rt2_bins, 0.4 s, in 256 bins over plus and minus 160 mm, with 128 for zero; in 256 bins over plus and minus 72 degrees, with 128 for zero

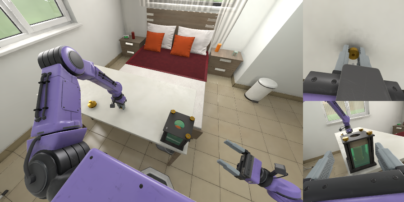R 356 -227 189, 28 96 4, 96 -28 0, 94. L 469 437 24, 0 0 -100, 3 -100 0, 23. Base. Camera 120 30 692, 58 25 -77, 39 -92 0

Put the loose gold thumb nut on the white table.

0 128 128 128 128 128 128 0 128 129 125 128 128 128 204 128 128 128
